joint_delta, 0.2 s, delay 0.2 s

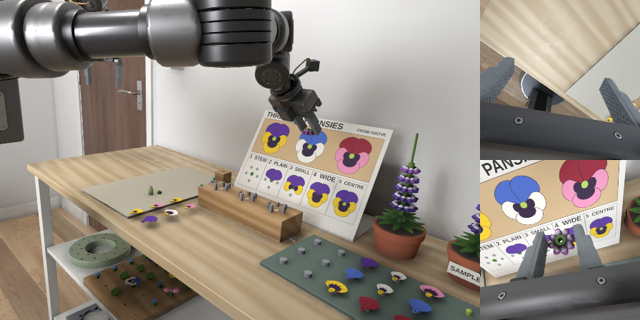R joints 106 73 -100 99 -56 -23 -57, 623 -562 263, 71 -17 -68, -24 -97 -1, 34. L joints 125 18 -120 82 -78 35 168, 583 214 316, 0 0 -100, 34 -94 0, 110. Torso joints 710. Base. Camera -183 -893 399, 81 53 -26, 56 -82 6

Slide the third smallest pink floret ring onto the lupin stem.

R520487524321468520442494 L500500500499500501499500 B500500500
